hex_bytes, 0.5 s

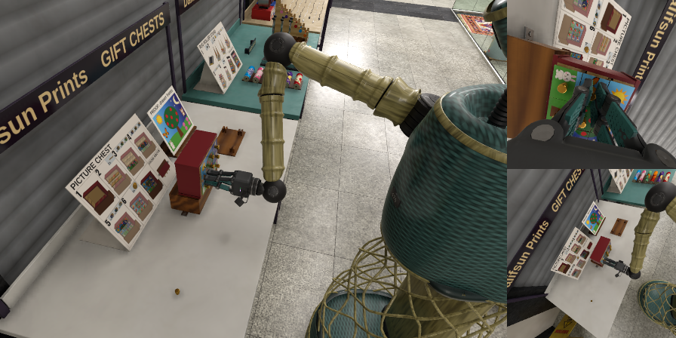R -109 831 887, -97 0 23, 0 -100 0, 9. Base. Camera 987, 3 66 75, 100 -5 0

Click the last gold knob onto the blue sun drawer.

8067FB7FA800800800C48800800800
